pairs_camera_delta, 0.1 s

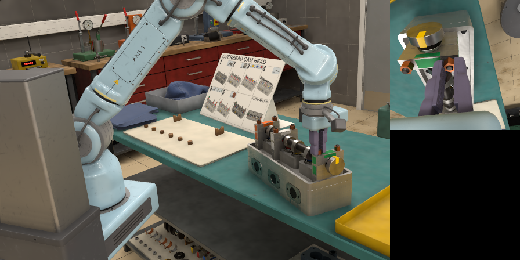R 285 44 951, 9 94 32, -90 21 -39, 12. Base. Camera 535, -9 -94 -32

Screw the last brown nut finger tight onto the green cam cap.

position x=-1 y=+0 z=+1 rotation rx=+1.3 ry=+13.2 rz=+4.4 grip=-12 | base forward=+0 left=+0 turn_left=+0.0
